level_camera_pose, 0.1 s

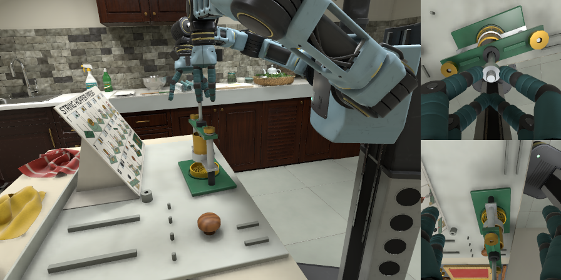R -78 136 853, 5 97 -25, 98 0 21, 112, tips 18 -66 131, 19 66 131, -19 66 131, -19 -66 131. L -17 115 682, 0 100 0, 5 0 100, 14, tips 19 15 131, 19 -15 131, -19 -7 131, -19 4 131. Base. Camera 377, -1 34 94, 100 4 0
R480534463505597475598500521112t500500500i500500500m500500500r500500500 L496529421500600500505500600014t500500500i500500500m500500500r500500500 B500500500

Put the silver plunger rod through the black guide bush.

L496530421500600500505500600000t500488495i500519492m500518491r500482490
